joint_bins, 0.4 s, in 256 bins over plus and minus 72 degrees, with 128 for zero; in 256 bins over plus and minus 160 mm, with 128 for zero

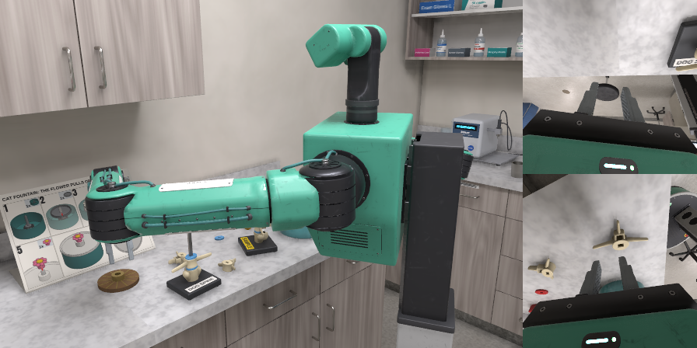R joints 115 136 -108 103 92 -92 -83, 173 -696 98, 18 27 -95, -80 60 1, 30. L joints 87 26 -94 76 92 -111 -172, 622 203 156, -34 31 -89, -67 -74 0, 38. Torso joints 759. Base. Camera -117 1036 679, 36 -89 -28, -93 -37 -3

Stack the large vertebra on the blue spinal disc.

128 133 125 121 125 131 117 69 128 128 128 128 128 128 128 87 129 128 128 128
